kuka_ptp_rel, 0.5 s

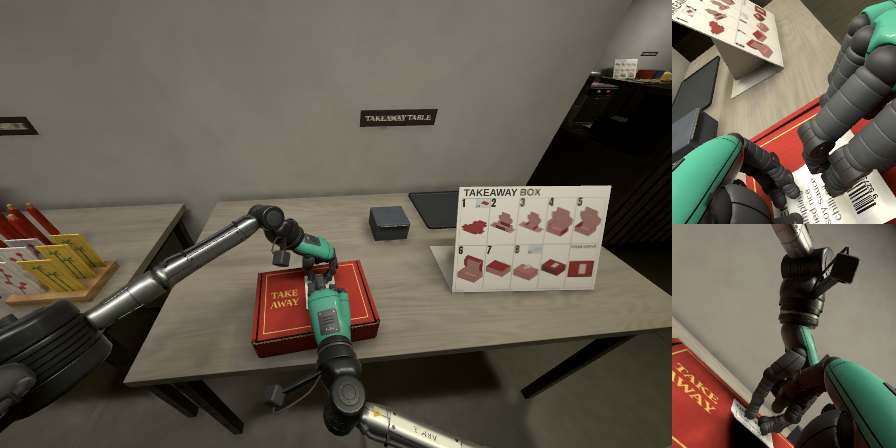R joints 11 27 -63 118 -61 -65 71, 424 -4 903, 73 -4 -69, 68 16 71, 32, tips 15 22 125, 24 69 125, 7 69 125, -10 40 66, -22 39 60. L joints 59 25 -64 80 80 -65 -36, 502 -3 879, -5 2 -100, -19 98 3, 10, tips 15 -33 125, 24 -59 125, 6 -58 124, -10 -40 66, -21 -39 59. Torso joints 299. Base. Head -5 35. Camera 117 -7 1366, 77 -7 -63, -9 -100 1

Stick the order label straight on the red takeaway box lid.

R: GRIP(32.7)
R: SET_thumb({thumb_x -0.4, thumb_y -0.9, thumb_z 0.0})
L: PTP_REL {A1 -0.09, A2 0.12, A3 -0.01, A4 0.16, A5 -0.03, A6 0.05, A7 0.03}
L: GRIP(12.7)
L: SET_middle({middle_x -0.5, middle_y -1.6, middle_z 1.2})
